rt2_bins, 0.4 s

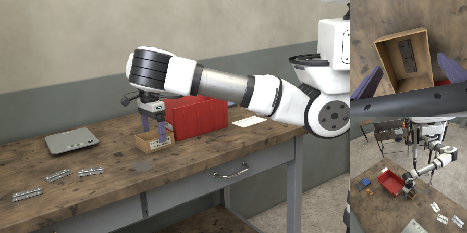R 728 -262 44, 0 0 -100, 76 -65 0, 104. Camera 342 683 413, 29 -91 -29, -96 -28 -9

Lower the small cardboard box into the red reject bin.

0 128 128 123 128 128 128 22
